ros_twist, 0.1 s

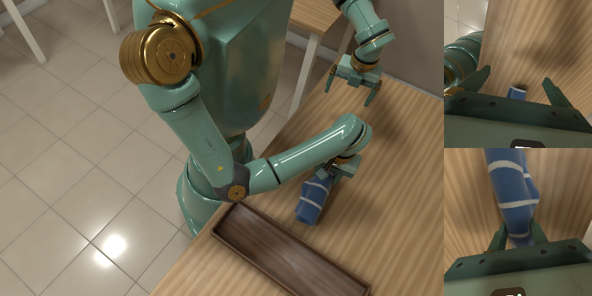R 377 -12 58, 0 0 -100, -99 -17 0, 44. L 303 228 131, 0 -1 -100, 99 17 0, 110. Base. Camera 407 -533 878, -33 43 -84, 80 60 0

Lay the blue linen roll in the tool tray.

right_twist: {linear: {x: -0.002, y: -0.002, z: 0.017}, angular: {x: 0.00, y: 0.00, z: -0.09}}
right_gripper: {position: 0.042}
left_twist: {linear: {x: 0.000, y: 0.000, z: 0.000}, angular: {x: 0.00, y: 0.00, z: 0.00}}
left_gripper: {position: 0.110}
cmd_vel: {linear: {x: 0.000, y: 0.000}, angular: {z: 0.00}}
